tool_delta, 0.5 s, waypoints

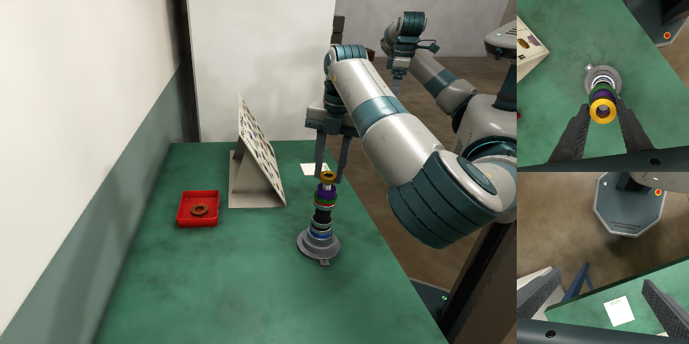R 477 343 1050, 0 100 0, -43 0 -90, 128. L 176 382 632, 0 100 0, 88 0 -47, 41. Base. Camera 616, 1 51 86, 100 -1 0

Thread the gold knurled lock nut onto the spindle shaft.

R500500500 L500501516500500501490 B500500500
